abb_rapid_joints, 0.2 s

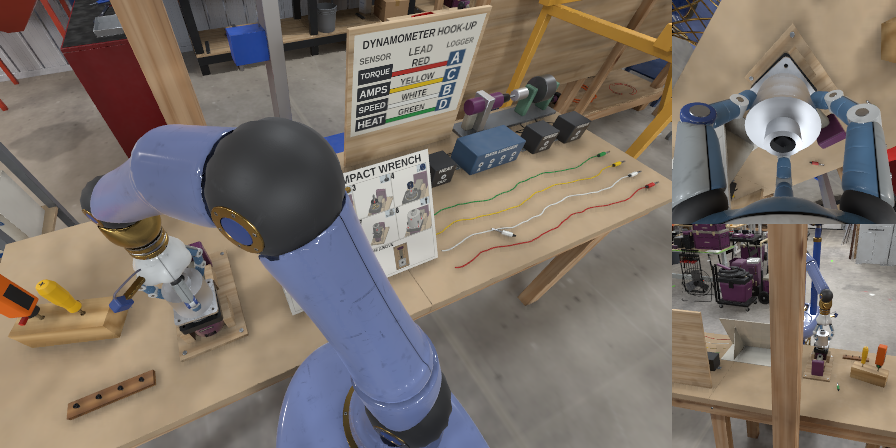R joints -38 20 1 104 -1 56 22, 402 274 173, 0 -1 -100, 95 31 0, 68, tips 0 -42 146, 35 21 146, -37 21 146. Torso joints 592. Base. Camera 11 121 732, 59 -25 -77, -39 -92 0
MoveAbsJ [-38.2,20.4,1.0,103.6,-1.0,56.4,21.6], vmax, fine, tool0;
g_MoveTo 67.7;
Set_thumb [0.0,-42.3,146.2];
Set_index [34.6,21.2,146.2];
Set_middle [-37.0,21.3,146.3];
Set_torso [591.8];
Set_base [0.0,0.0,0.0];

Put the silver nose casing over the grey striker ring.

MoveAbsJ [-38.2,20.8,1.1,104.0,-1.0,55.6,21.6], vmax, fine, tool0;
g_MoveTo 52.9;
Set_thumb [0.0,-14.6,137.6];
Set_index [1.6,4.2,132.2];
Set_middle [-2.0,0.5,130.3];
Set_base [0.0,-0.1,0.0];
